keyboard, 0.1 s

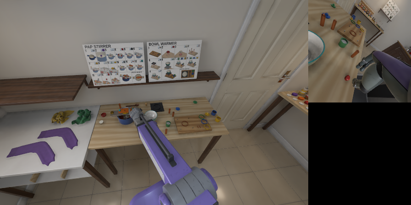R -14 805 531, -1 100 -3, 100 0 -7, 31, tips 15 25 122, 24 71 123, 6 70 123, -8 32 78, -18 32 70. Base. Camera 892, 0 69 73, 100 0 0

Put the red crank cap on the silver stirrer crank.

> f13
